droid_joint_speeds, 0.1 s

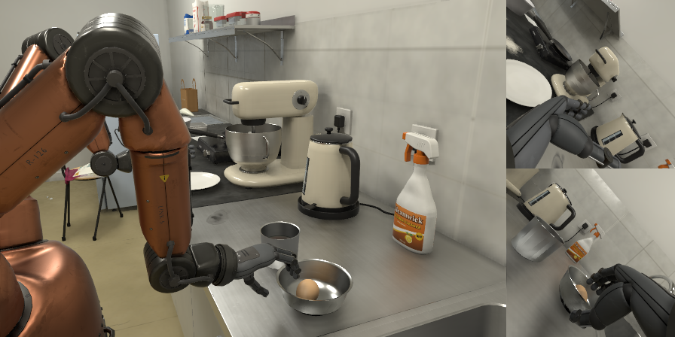R joints 0 40 -9 138 -7 -68 -12, 501 -158 59, 55 8 -83, 83 3 56, 48, tips 12 9 104, 18 70 105, 3 69 105, -10 69 102. L joints 45 23 0 139 -45 -78 99, 446 348 193, 81 -56 17, -59 -78 23, 81, tips 13 10 103, 18 -89 104, 3 -89 105, -11 -90 102. Torso joints 105. Camera 241 -727 456, 34 89 -29, 93 -36 -1

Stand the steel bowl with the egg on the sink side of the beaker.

[0.01, -0.70, -0.06, 0.18, -0.14, 0.51, 0.02, 0.32, 0.000, 0.000, 0.000, 0.000, 0.000, 0.000, 0.000, 0.000, 0.000, 0.000, 0.000, 0.000, -0.01, 0.00, 0.00, 0.00, 0.01, 0.01, 0.00, 0.00, 0.000, 0.000, 0.000, 0.000, 0.000, 0.000, 0.000, 0.000, 0.000, 0.000, 0.000, 0.000, 0.000]
